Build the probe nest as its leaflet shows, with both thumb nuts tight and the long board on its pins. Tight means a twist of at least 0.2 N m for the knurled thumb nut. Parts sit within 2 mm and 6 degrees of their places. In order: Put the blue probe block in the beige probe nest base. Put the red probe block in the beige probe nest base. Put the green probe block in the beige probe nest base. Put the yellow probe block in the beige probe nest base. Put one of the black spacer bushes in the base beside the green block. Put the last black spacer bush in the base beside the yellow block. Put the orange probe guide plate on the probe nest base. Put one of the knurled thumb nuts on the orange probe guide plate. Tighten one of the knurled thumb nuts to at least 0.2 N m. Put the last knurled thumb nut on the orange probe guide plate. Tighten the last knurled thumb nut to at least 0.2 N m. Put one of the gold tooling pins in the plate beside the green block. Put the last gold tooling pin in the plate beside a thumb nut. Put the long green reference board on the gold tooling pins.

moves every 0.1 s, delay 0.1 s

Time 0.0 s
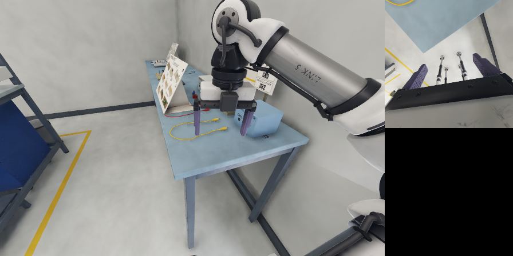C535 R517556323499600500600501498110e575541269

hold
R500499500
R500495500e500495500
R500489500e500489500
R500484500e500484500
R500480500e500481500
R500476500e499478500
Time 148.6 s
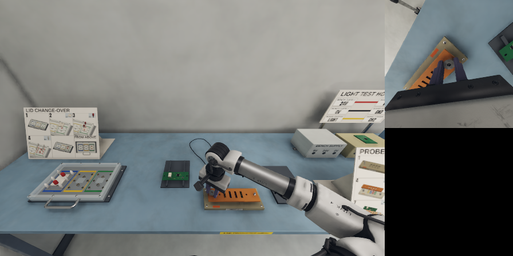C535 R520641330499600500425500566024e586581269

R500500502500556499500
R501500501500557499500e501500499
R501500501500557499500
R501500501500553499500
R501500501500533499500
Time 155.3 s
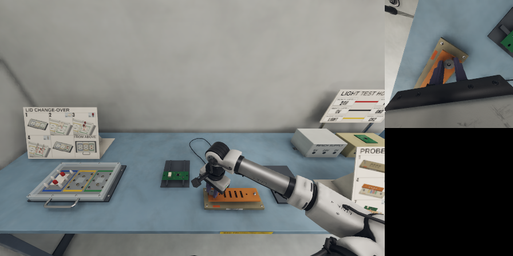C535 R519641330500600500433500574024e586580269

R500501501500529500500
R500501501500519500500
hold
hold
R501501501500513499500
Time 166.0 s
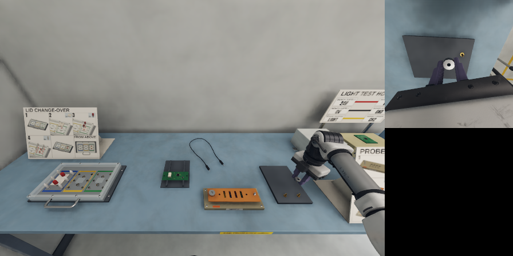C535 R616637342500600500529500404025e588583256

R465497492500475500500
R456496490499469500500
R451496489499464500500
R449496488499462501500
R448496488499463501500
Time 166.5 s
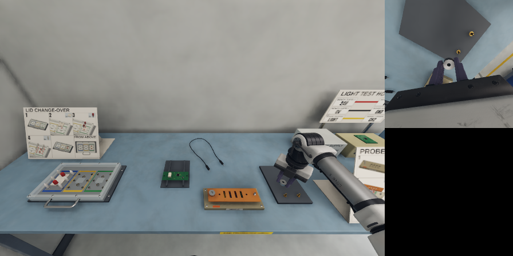C535 R595635337501600500575499434025e589582248

R450496489500465501500e500503491
R455496489500467501500e500505494
R462496491499471501500
R469497493499477501500
R477501495500484501500
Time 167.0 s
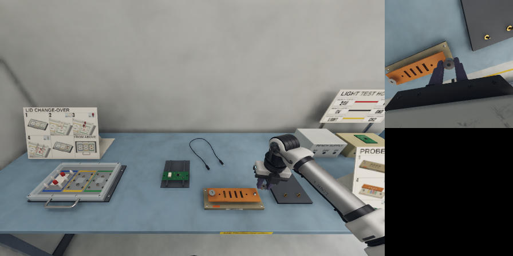C535 R571633332501600500599499488025e589583243

R485505497500489500500
R493507499
R498507500
R500505500
hold
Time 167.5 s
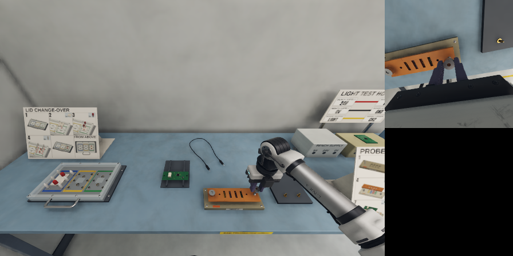C535 R565635330500600500600500501025e589584244

R500501500
hold
hold
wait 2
R500502498
R500504496
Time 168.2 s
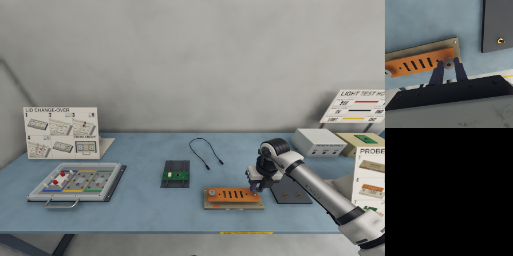C535 R565636330500600500600500501025e589584243

R501505497500500501500
R501505500
R500504502
R500504502
R500505501
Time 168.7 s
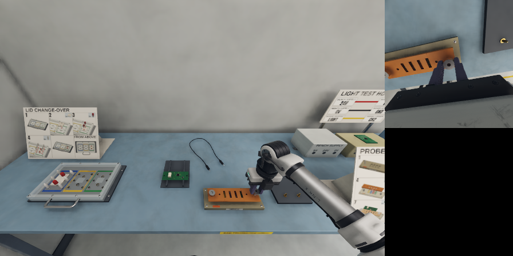C535 R566638330500600500600500501025e589586243

R500505500
R500504500
R500504500
hold
hold
R500502500500524500500
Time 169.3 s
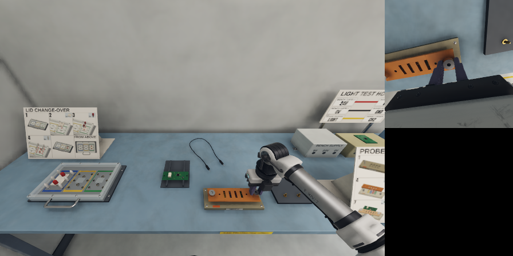C535 R566640330500600500600500501025e589587243

R501501500500548500500
R501501500500557500500
R501501500500558500500e500505499
R501501500500558500500
R500501500500558500500
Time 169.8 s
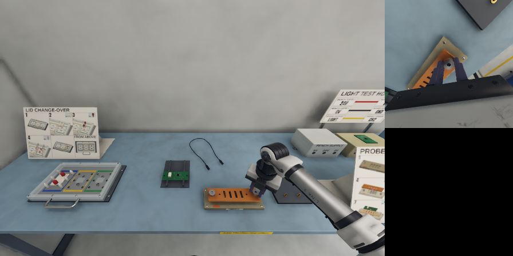C535 R566640330500600500572500431025e589587243

R500501500500558499500
R501501500500558500500
R500501499500558500500e500505498
R500501499500558500500
R500501499500557500500
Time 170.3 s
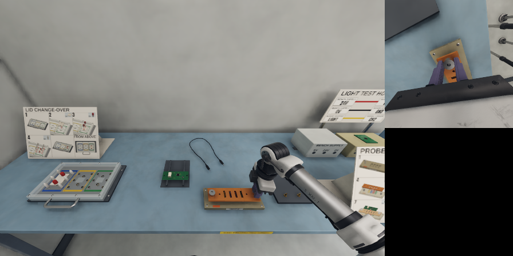C535 R566640330500600500473500404025e589587243

R500501499500557500500
R500501499500558500500e500503499
R500501499500558500500
R500501500500558500500
R500501500500558500500e499504502
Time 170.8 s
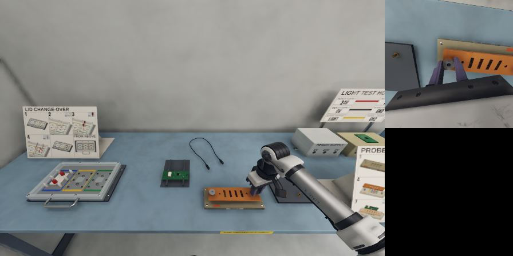C535 R566639330500600500402500478025e589588242

R500501500500558500500
R500501500500557500500
R500501500500557500500
R500501500500558500500e500504500
R500501500500558500500
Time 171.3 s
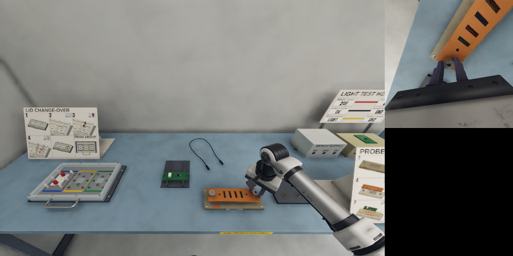C535 R566641330500600500434500575025e589590242

R500501500500558500500
R500501500500558500500e499505503
R500501501500557500500
R500501501500557500500
R500501501500554500500
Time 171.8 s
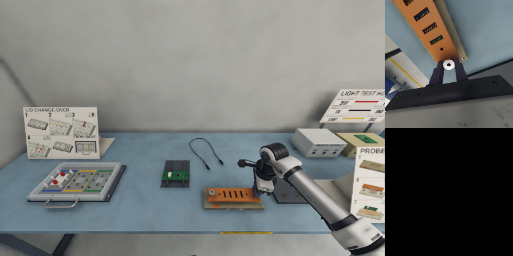C535 R566640330500600500535500594025e588592243

R500501500500534500500
R500501500500512500500
hold
hold
R500501500500500500515
R500501500500500500510
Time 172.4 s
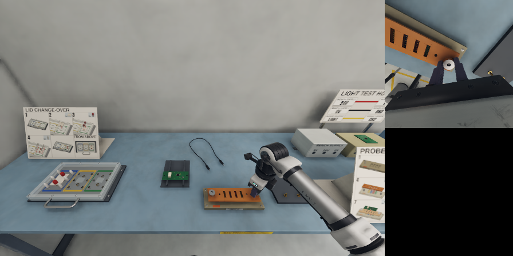C535 R566640330500600500577500564025e588593243

hold
hold
hold
hold
R500499500500487500500
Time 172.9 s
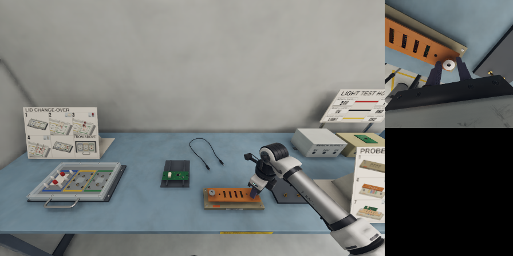C535 R566641330500600500577500563035e588593243

R500499500500466500500e500500500
R501499499500451500500
R501499500500447500500
R500499500500446500500
R499500500500446500500
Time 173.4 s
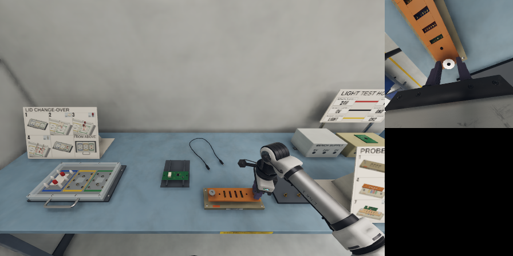C535 R566640330500600500515500599035e589591243

R500500500500446500500e500499500
R500500500500446500500
R500500500500446500500
R500500500500446500500
R500500500500446500500
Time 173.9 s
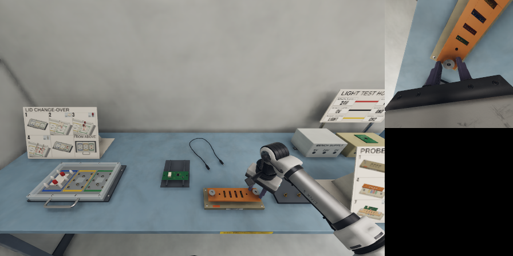C535 R566640330500600500424500565035e589590243

R500500500500446500500e500499500
R500500500500445500500
R500500500500445500500
R500500500500446500500e500499500
R500501500500446500500
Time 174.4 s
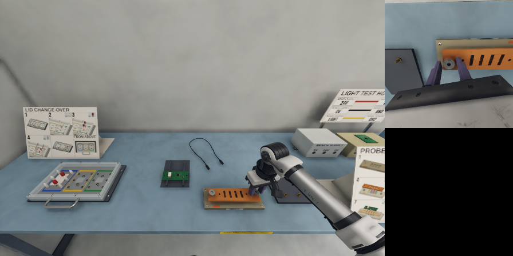C535 R566640330500600500405500470035e589588243

R500501500500446500500
R500500500499446500500
R500499500499446500500e500500502
R500500500500446500500
R500500500500446500500
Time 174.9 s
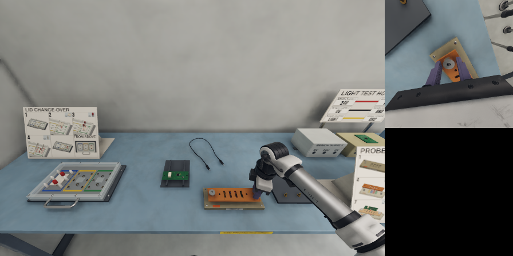C535 R566640330500600500475500403035e589587243

R500500500500446500500
R500500500500446500500
R501500500500446500500e500501499
R501500500499446500500
R500500500499446500500
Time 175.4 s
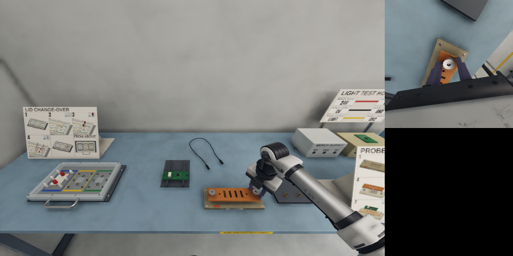C535 R566640330500600500569500428035e589586242

R500500500500446500500
R500500500500446500500
R500500500500458500479
R500500500500479500500
hold
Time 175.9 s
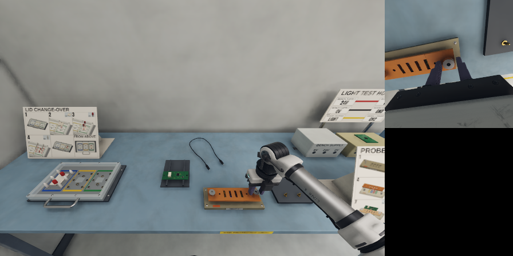C535 R566640330500600500600500507035e589585242

hold
R500500500
hold
R500500500500512500500e500503500
R500500500500534500500
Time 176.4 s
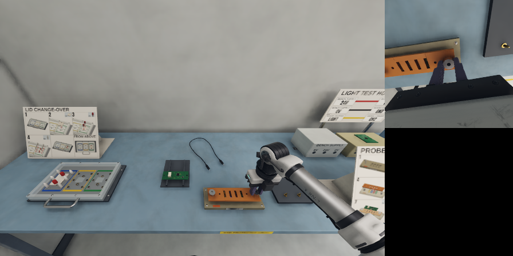C535 R566640330500600500600500506024e589585242

R500500500500550500500
R500500500500554500500e500502500
R500500500500555500500
R500500500500555500500
R500500500500555500500e500504499
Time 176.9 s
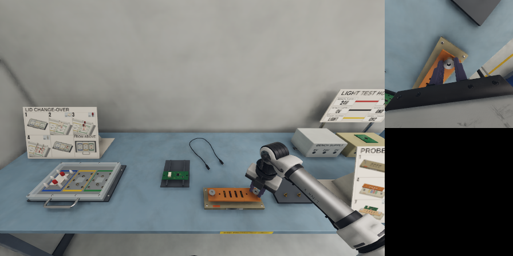C535 R566640330500600500565500424024e589586243

R500500500500555500500
R500500500500555500500
R500500500500555500500
R500500500500555500500
R500500500500555499500e500502501
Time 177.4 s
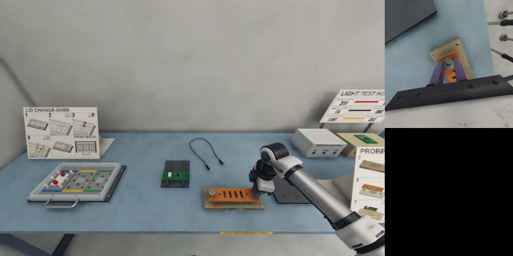C535 R566641330500600500469500405024e589588243

R501500500500555499500
R500500500500555500500
R500500500501555500500
R500500500500555499500e500504500
R500500500500555500500
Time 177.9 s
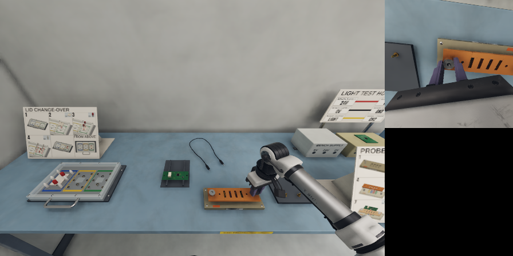C535 R566640330500600500402500478024e589588243

R500500500500555500500
R500500500500555499500
R500500500500555499500e500504500
R500500500500555500500
R500500500500555500500
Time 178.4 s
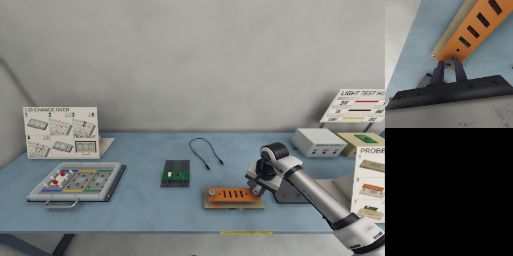C535 R566640330500600500431500572024e589590243

R500500500500555499500
R500500500500555499500
R500500500500554500500e500505499
R500500500500554500500
R500500500500555500500
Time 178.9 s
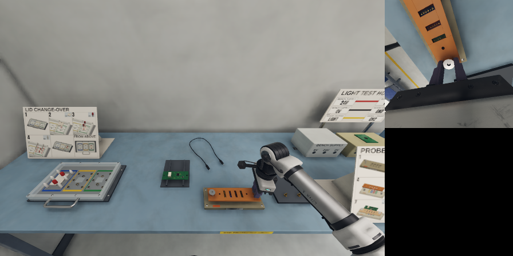C535 R566640330500600500525500597024e589591243

R500500500500555500500e499506501
R500500500500543500500
R500500500500521500500
hold
hold
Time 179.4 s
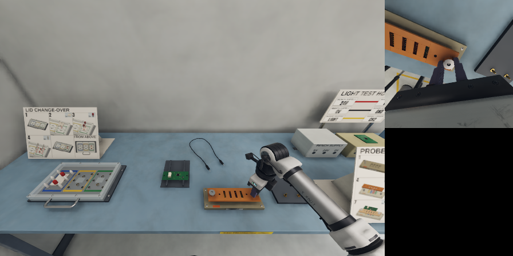C535 R566641330500600500582500558024e588594243

R500500500500500500514
R500500500500500500511
hold
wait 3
R500500500500496500500
R500500500500477500500
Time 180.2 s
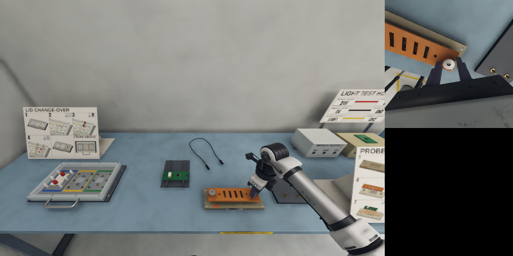C535 R566641330500600500582500558035e588594243

R500500500500456500500
R500500500500446500500
R500500500500444500500
R500500500500443500500
R500500500500443500500e500500500
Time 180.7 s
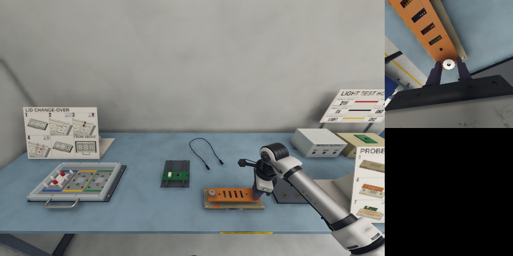C535 R566641330500600500520500598035e589591243

R500500500500443500500
R500500500500443500500
R500499500500444500500
R500500500500444500500
R500500500500443500500e500501499
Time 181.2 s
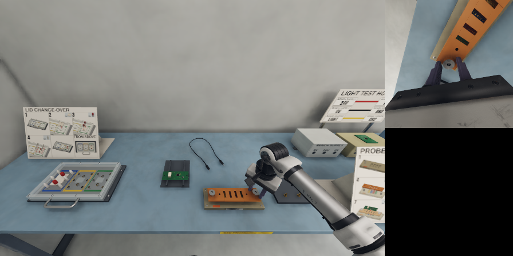C535 R566640330500600500424500565035e589590243

R500500500500443500500
R500500500500444500500
R501500499500444500500
R500500500499444500500
R500500500499443500500e500500502
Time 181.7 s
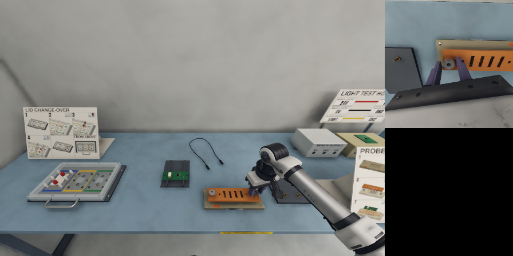C535 R566641330500600500406500466035e589589242

R500500500500443500500
R500500500500444501500
R500500500500444501500
R500500500500443500500
R500500500500443500500
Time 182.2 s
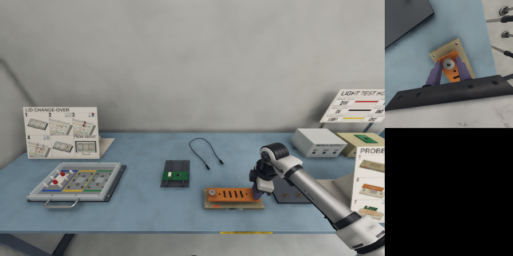C535 R566640330500600500483500401035e589588243

R500500500500444500500e500500500
R500500500500444500500
R500500500500443500500
R500500500500443500500
R500500500500447500479e500500500
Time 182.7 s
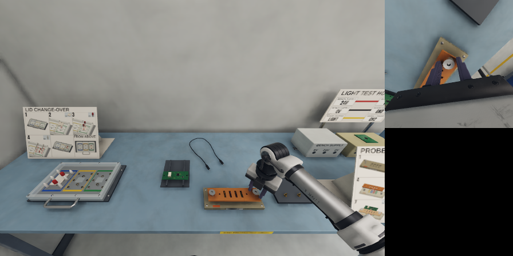C535 R566640330500600500578500437035e589586242

R500500500500467500500
hold
hold
hold
hold
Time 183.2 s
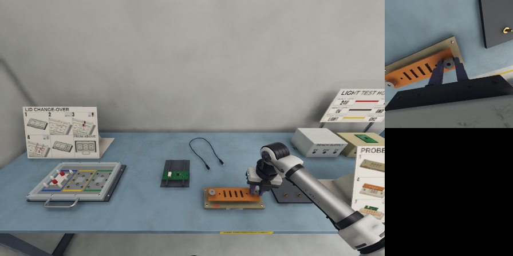C535 R566640330500600500599500483024e589586242

R500500500500503500500
R500500500500523500500
R500500500500545500500e500501500
R500500500500555500500
R500500500500556500500e500502500
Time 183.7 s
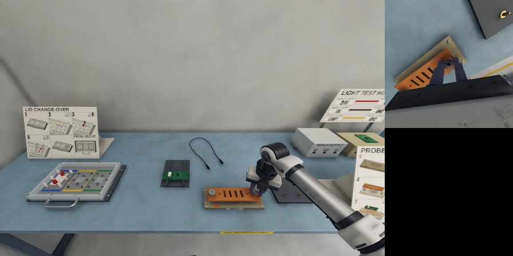C535 R566640330500600500587500451024e589586242

R501500500500556500500
R501500500500557500500e500502500
R501500500500557500500
R501500500500557500500e500502500
R500500500500557500500
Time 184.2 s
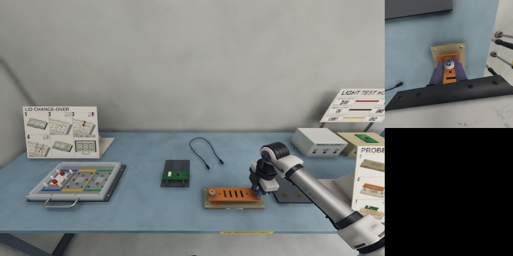C535 R566640330500600500500500400024e589586242

R501500500500557500500e500503499
R501500500500556500500
R501500500500557500500
R500500500500557500500e500503499
R500500500500557500500
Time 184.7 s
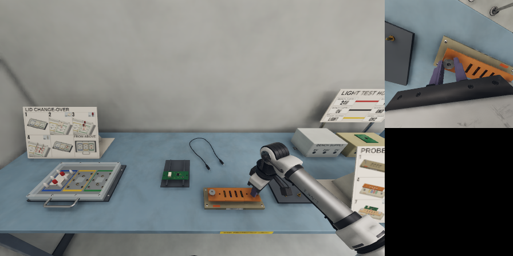C535 R566640330500600500413500451024e589588243

R500500499500556500500
R500500499500556500500e500503499
R500500499500557500500
R500500500500557500500e500504500
R500500500500557500500
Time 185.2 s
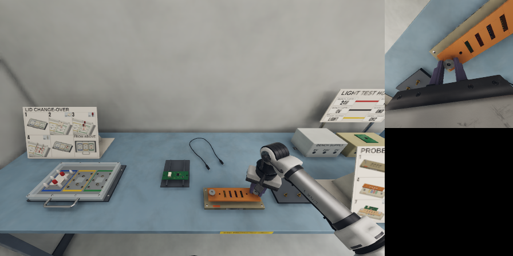C535 R566640330500600500414500552024e589589243

R500500500500557500500e499506501
R500500500500556500500
R500500500500556500500
R500500500500557500500
R500500500500557500500
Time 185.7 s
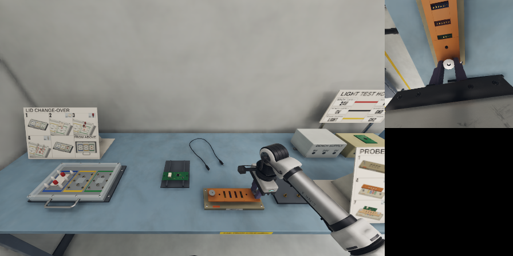C535 R566641330500600500503500600024e588593243

R500500500500557500500
R500500500500553500500e500505500
R500500500500533500500
R500500500500512500500
hold
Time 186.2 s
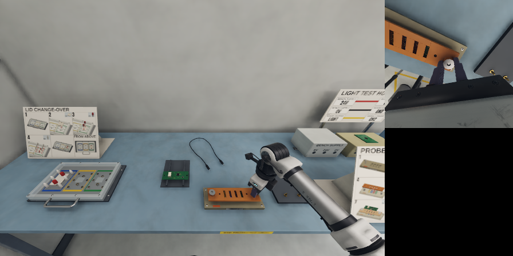C535 R566640330500600500581500558024e588593243

hold
R500500500500500500514
R500500500500500500511
hold
hold
R500500500500496500500
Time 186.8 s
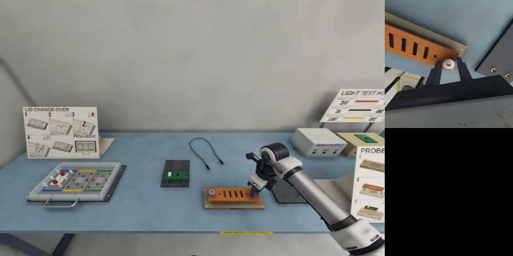C535 R566640330500600500582500557036e588593243

R500500500500476500500
R500500500500455500500
R500500500500446500500
R500500500500444500500e500498500
R500500500500443500500
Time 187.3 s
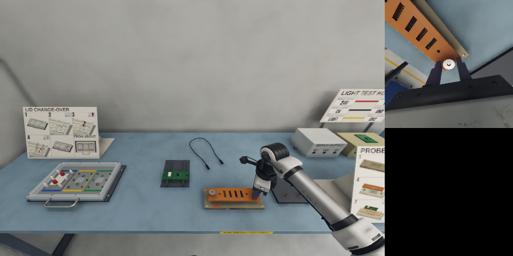C535 R566640330500600500540500592035e589592243

R500500500500443500500
R500500500500444500500
R500500500500444500500e500499500
R500500500500443500500
R500500500500443500500
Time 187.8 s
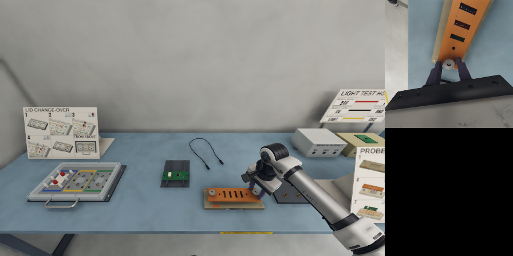C535 R566641330500600500440500580035e589591243

R500500500500444500500
R500500500500444500500
R500500500500443500500e500499500
R500500500500443500500
R500500500500444500500
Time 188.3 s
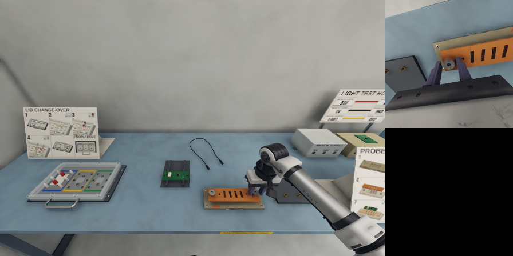C535 R566641330500600500401500487035e589589243

R500500500500444500500e500498500
R500500500500443500500
R500499500500443500500
R500499500499444500500e500501501
R500500500499444500500
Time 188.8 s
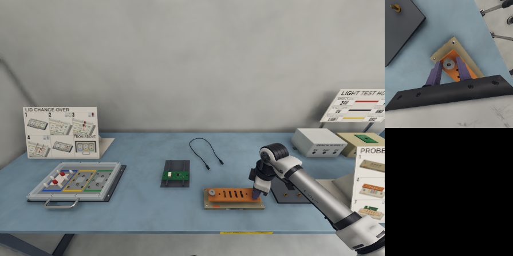C535 R566641330500600500463501407035e589587242

R500501500500443501500
R500500500500443501500
R500499500500444500500
R500500500500444499500
R500501500500443500500e500500500
